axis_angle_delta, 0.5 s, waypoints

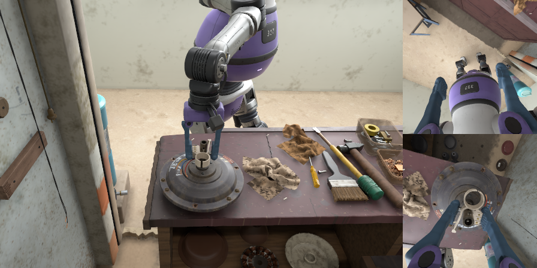R 461 -763 980, 12 -12 -99, -72 -69 0, 42. L 372 -60 1232, 0 0 -100, 0 -100 0, 100. Camera 829 -1208 1467, -51 61 -60, 74 67 4

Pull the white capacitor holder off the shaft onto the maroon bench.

right position: 0.0 0.0 1.4; rotation: -0.12 -0.46 0.88 0.2; gripper: 3.2
left position: 0.0 0.0 0.0
